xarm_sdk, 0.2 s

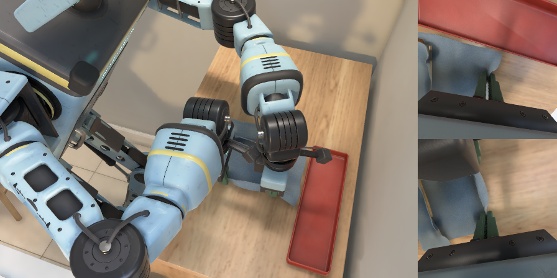R 439 -113 26, 17 3 -98, -1 -100 -3, 3. L 552 -112 26, 4 3 -100, -1 -100 -3, 7. Base. Camera 538 -565 771, -17 58 -79, 96 27 -1
right.set_servo_cartesian([438.9, -113.4, 26.4, -178.2, -9.9, -0.9])
right.set_gripper_position(21)
left.set_servo_cartesian([551.9, -111.8, 25.8, -178.3, -2.3, -0.7])
left.set_gripper_position(53)
base.move(0.0, 0.0, 0.0)

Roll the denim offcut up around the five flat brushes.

right.set_servo_cartesian([439.1, -105.9, 45.7, -178.7, -9.4, -0.8])
right.set_gripper_position(0)
left.set_servo_cartesian([552.1, -104.4, 44.4, -178.7, -1.8, -0.7])
left.set_gripper_position(45)
